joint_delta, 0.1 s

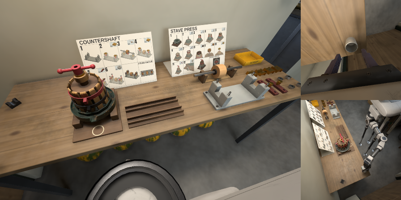R joints -93 92 89 69 103 85 115, 571 602 921, 0 27 -96, -100 2 0, 63. Torso joints 630. Base. Camera 245 -20 1417, 63 -17 -76, -26 -96 0

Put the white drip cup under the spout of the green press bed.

R500493506501507491490500 B500500500
